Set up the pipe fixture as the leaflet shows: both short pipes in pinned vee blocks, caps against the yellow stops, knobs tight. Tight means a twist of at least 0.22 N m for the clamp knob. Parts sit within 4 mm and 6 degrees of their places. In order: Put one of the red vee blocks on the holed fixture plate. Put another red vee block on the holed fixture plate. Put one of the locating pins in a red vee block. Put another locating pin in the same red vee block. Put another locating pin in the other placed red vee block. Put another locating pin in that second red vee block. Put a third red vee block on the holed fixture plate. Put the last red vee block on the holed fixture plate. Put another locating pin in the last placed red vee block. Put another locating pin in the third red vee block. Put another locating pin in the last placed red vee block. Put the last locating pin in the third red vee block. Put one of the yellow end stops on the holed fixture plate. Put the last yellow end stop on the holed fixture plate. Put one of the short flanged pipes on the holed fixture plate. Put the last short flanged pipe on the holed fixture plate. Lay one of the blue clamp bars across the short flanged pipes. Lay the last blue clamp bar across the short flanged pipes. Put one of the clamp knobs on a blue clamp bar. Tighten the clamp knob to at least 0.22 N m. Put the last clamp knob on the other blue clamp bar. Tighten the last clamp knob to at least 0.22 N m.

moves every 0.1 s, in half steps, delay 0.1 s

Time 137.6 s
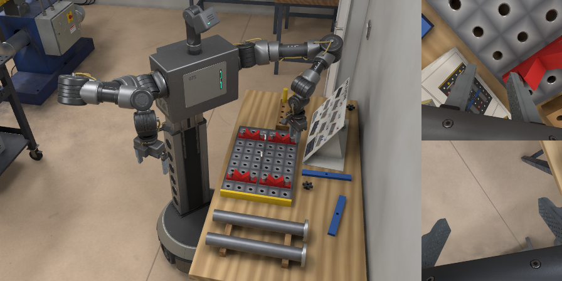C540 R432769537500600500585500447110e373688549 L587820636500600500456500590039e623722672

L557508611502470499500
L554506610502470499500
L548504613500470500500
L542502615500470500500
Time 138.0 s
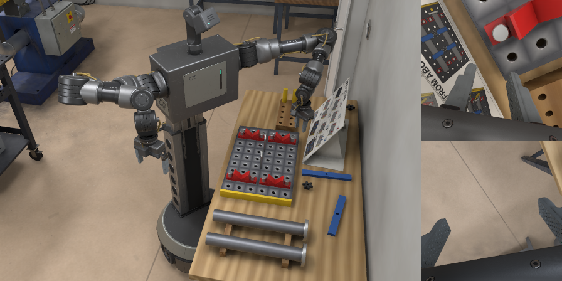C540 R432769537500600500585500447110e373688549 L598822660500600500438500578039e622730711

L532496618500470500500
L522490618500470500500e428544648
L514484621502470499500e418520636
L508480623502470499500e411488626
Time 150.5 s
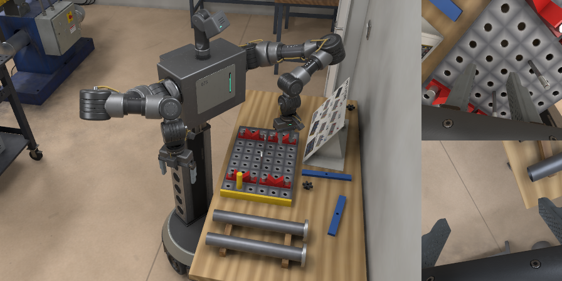C540 R456768523501600499591499458110e398688526 L568800606501600500404500472039e614706637

L515510486501500502500
L506504494
hold
hold
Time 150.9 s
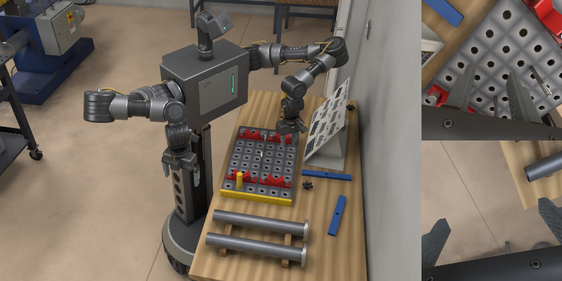C540 R460770520499600501591501458110e399688525 L571802603499600500404500472039e615706636

hold
hold
L522510517
L537518543
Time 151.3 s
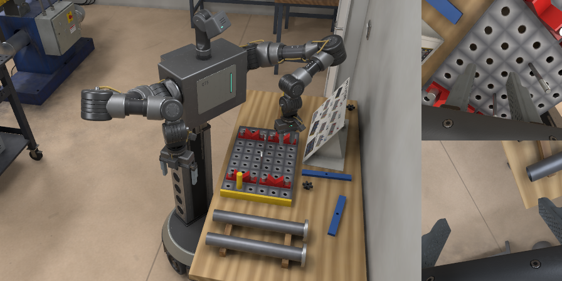C540 R459769521500600500591500458110e399688525 L570802604500600500404500472039e615706636

L553526573
L561532587
L568536595
L569538594e541536617
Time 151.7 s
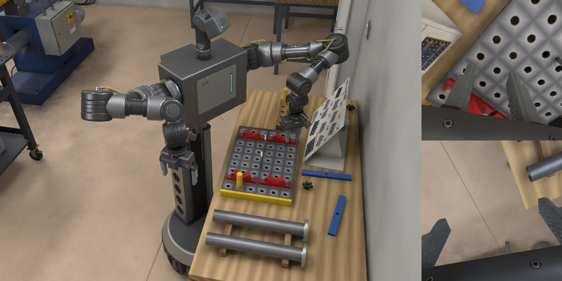C540 R459769521500600500591500458110e399688525 L582808620500600500404500472039e625713655

L566538596e535534626
L560536597
L554534603
L553532606
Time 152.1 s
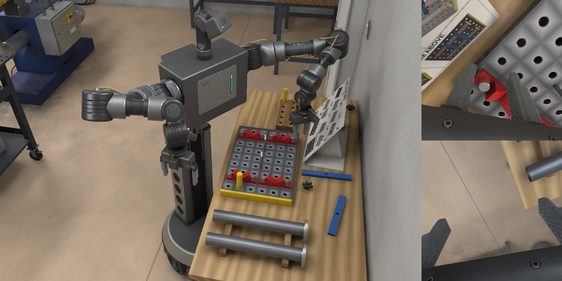C540 R459769521500600500591500458110e399688525 L594815638500600500404500472039e630720680

L550532608
L545528608
L537524613
L528518614500500500504
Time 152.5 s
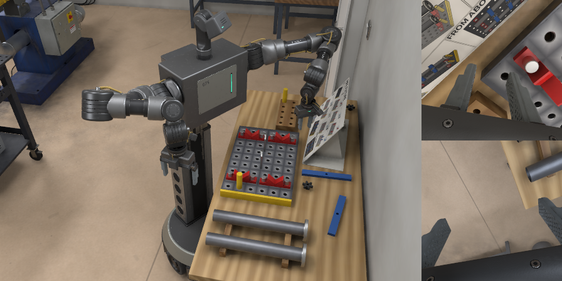C540 R459769521500600500591500458110e399688525 L603820659499600500404499472039e627728710

L519512619
L512508618
L503502619
L497498620e395532632
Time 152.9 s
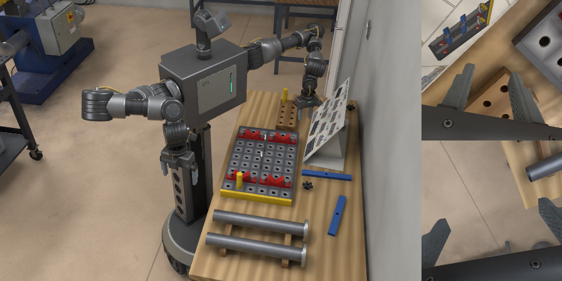C540 R459769521500600500591500458110e399688525 L605822679499600499404499472043e616735732

L490492620e387504620
L483488621e382480607
L477484618e378460596
L470482615e378438577
